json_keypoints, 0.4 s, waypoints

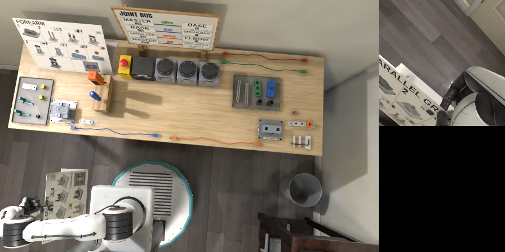R 6 570 565, 10 -55 -83, -5 83 -56, 0, tips 25 58 154, 26 77 157, 9 64 89, -14 61 79, -31 60 72. Base. Camera 319 -272 2205, 14 1 -99, 5 -100 0
{"arm": {"points": [-6.7, 636.1, 664.2, 6.1, 561.5, 570.6, 5.1, 578.0, 559.4], "thumb": [24.8, 57.9, 154.1], "index": [26.2, 76.8, 156.6], "middle": [9.3, 64.2, 89.0], "ring": [-14.1, 61.0, 79.0], "little": [-31.4, 59.7, 71.6]}, "base": [0.0, 0.0, 0.000]}

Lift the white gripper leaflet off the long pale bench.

{"arm": {"points": [-4.1, 631.1, 594.4, 6.2, 561.9, 496.4, 5.2, 579.1, 486.2], "thumb": [27.7, 78.0, 141.1], "index": [31.3, 55.8, 143.2], "ring": [-14.4, 60.5, 79.5], "little": [-30.9, 59.7, 71.7]}, "base": [0.9, 0.5, 0.000]}
